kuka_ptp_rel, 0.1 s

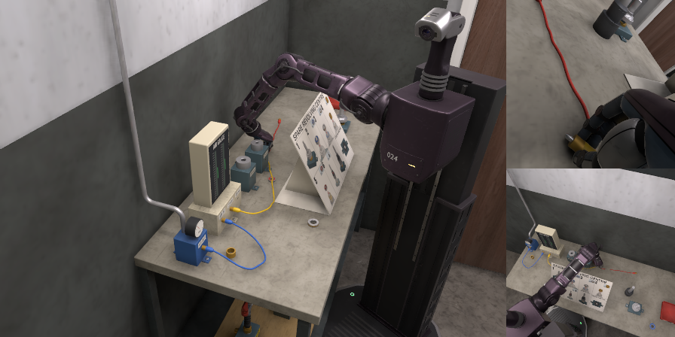R joints -17 102 -52 74 -60 65 -17, 100 -604 15, 3 -6 -100, -96 28 -4, 8, tips 13 30 104, 20 51 105, 5 51 105, -8 34 49, -18 33 44. Torso joints 702. Base. Camera 1087 481 878, -55 -63 -54, -76 65 1

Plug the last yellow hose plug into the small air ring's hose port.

PTP_REL {A1 0.41, A2 2.76, A3 -2.99, A4 4.40, A5 1.29, A6 -2.86, A7 0.18}
GRIP(0.0)
